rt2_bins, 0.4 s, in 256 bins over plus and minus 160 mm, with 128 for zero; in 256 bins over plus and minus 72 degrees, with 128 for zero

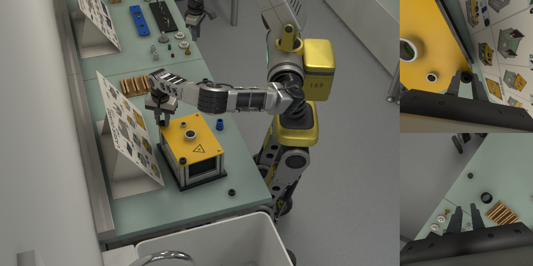R 400 -300 212, 0 0 -100, 30 95 0, 20. L 486 169 149, 0 0 -100, 98 -21 0, 25. Base. Camera 239 1504 1475, 6 -70 -72, -100 -8 0

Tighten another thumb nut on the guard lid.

0 128 128 128 128 128 128 208 128 128 128 128 128 44 255 128 128 128
